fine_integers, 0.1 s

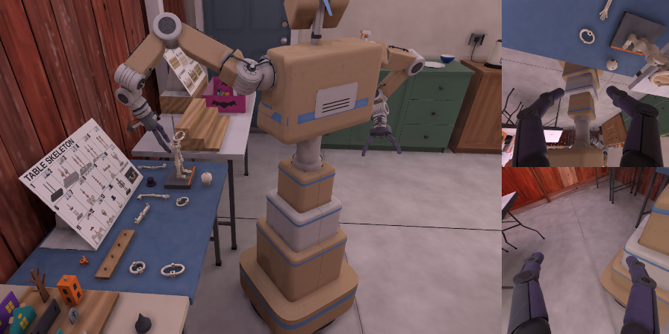R -113 -324 163, -65 56 -51, 74 62 -26, 126, tips 0 -74 146, 0 74 147. L 194 532 297, -11 -41 -90, 96 -27 0, 66, tips 0 41 146, 0 -41 146. Base. Camera -928 819 881, 74 -43 -53, -51 -86 -1
-11258,-32396,16304,-10330,-18453,-2436,12610,0,-7439,14612,0,7370,14671,19384,53239,29669,22557,17038,-5057,6619,0,4148,14586,0,-4131,14628,0,0,0

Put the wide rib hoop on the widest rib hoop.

-11269,-32387,16302,-10320,-18455,-2444,12610,0,-7436,14613,0,7360,14675,15725,55103,27923,19139,20409,-4257,6597,0,4214,14581,0,-4143,14622,-1,1,3
